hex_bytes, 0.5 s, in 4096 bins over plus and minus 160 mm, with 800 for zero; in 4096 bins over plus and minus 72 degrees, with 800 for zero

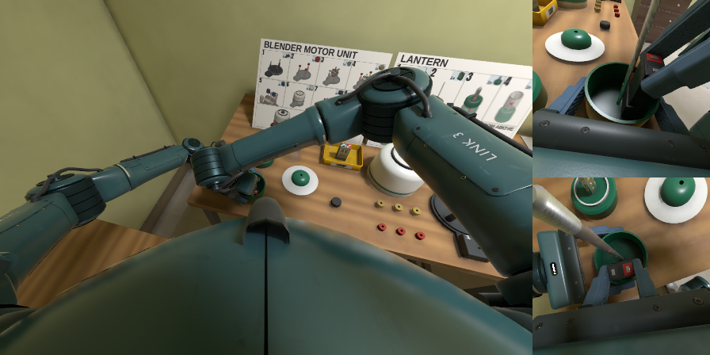R -58 472 312, 20 88 43, 91 -1 -42, 34. L -48 527 332, 84 38 -38, -41 0 -91, 91. Base. Head 0 55. Camera 554, 0 82 57, 100 0 0

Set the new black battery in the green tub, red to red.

7AE7F4896800800800FFF800800800800800800420800800800800800
